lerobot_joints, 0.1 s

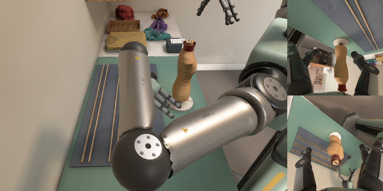R joints 168 34 -125 119 -79 61 -8, 368 -197 1255, -2 0 -100, -98 22 2, 126, tips 0 -76 145, 23 102 130, 0 74 147, -23 102 129. L joints 115 74 -103 129 -68 34 -36, 386 208 1047, -9 -53 -84, 98 -18 1, 88, tips 0 54 145, 23 -101 131, 0 -52 147, -23 -98 133. Torso joints 721. Base. Camera 85 694 1575, 45 -59 -67, -80 -60 0
{"right_j1.pos": 168.0, "right_j2.pos": 34.4, "right_j3.pos": -125.3, "right_j4.pos": 118.6, "right_j5.pos": -79.2, "right_j6.pos": 60.9, "right_j7.pos": -8.0, "right_grip.pos": 100, "right_thumb_x.pos": 0.0, "right_thumb_y.pos": -75.6, "right_thumb_z.pos": 145.1, "right_index_x.pos": 23.0, "right_index_y.pos": 101.8, "right_index_z.pos": 130.0, "right_middle_x.pos": 0.0, "right_middle_y.pos": 74.0, "right_middle_z.pos": 146.9, "right_ring_x.pos": -23.0, "right_ring_y.pos": 102.4, "right_ring_z.pos": 129.3, "left_j1.pos": 115.4, "left_j2.pos": 74.2, "left_j3.pos": -102.8, "left_j4.pos": 129.3, "left_j5.pos": -67.8, "left_j6.pos": 33.9, "left_j7.pos": -35.6, "left_grip.pos": 70, "left_thumb_x.pos": 0.0, "left_thumb_y.pos": 53.8, "left_thumb_z.pos": 145.1, "left_index_x.pos": 23.0, "left_index_y.pos": -101.0, "left_index_z.pos": 130.7, "left_middle_x.pos": 0.0, "left_middle_y.pos": -51.8, "left_middle_z.pos": 146.9, "left_ring_x.pos": -23.0, "left_ring_y.pos": -98.3, "left_ring_z.pos": 132.9, "t1.pos": 721.0, "forward.pos": 0.0, "left.pos": 0.0, "turn_left.pos": 0.0}

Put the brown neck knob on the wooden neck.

{"right_j1.pos": 168.0, "right_j2.pos": 34.3, "right_j3.pos": -125.3, "right_j4.pos": 118.5, "right_j5.pos": -79.2, "right_j6.pos": 60.9, "right_j7.pos": -8.0, "right_grip.pos": 100, "right_thumb_x.pos": 0.0, "right_thumb_y.pos": -75.4, "right_thumb_z.pos": 145.2, "right_index_x.pos": 23.0, "right_index_y.pos": 103.6, "right_index_z.pos": 128.2, "right_middle_x.pos": 0.0, "right_middle_y.pos": 74.5, "right_middle_z.pos": 146.9, "right_ring_x.pos": -23.0, "right_ring_y.pos": 102.2, "right_ring_z.pos": 129.9, "left_j1.pos": 112.0, "left_j2.pos": 79.1, "left_j3.pos": -105.7, "left_j4.pos": 128.8, "left_j5.pos": -70.3, "left_j6.pos": 32.6, "left_j7.pos": -47.7, "left_grip.pos": 70, "left_thumb_x.pos": 0.0, "left_thumb_y.pos": 54.2, "left_thumb_z.pos": 145.1, "left_index_x.pos": 23.0, "left_index_y.pos": -102.7, "left_index_z.pos": 129.0, "left_middle_x.pos": 0.0, "left_middle_y.pos": -51.3, "left_middle_z.pos": 146.9, "left_ring_x.pos": -23.0, "left_ring_y.pos": -102.4, "left_ring_z.pos": 128.9, "t1.pos": 721.0, "forward.pos": -0.1, "left.pos": 0.0, "turn_left.pos": 0.0}
